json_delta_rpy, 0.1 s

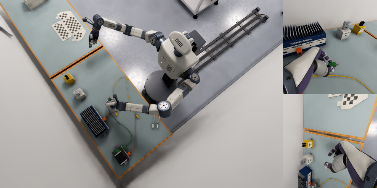R 545 -534 207, 67 69 -27, 19 -51 -84, 13, tips 15 27 124, 15 67 126, 6 43 74, -10 40 66, -21 39 59. L 677 -75 72, -23 -60 -77, -97 16 17, 2, tips 16 -35 124, 16 -60 125, 7 -44 65, -10 -42 58, -22 -41 52. Base. Camera 676 278 1450, -18 -16 -97, -80 59 5

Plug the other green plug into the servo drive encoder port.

{"left": {"position": {"x": 1.6, "y": 7.0, "z": 1.0}, "rotation": {"roll": -0.1, "pitch": 2.5, "yaw": 3.3}, "grip": 0.00}}
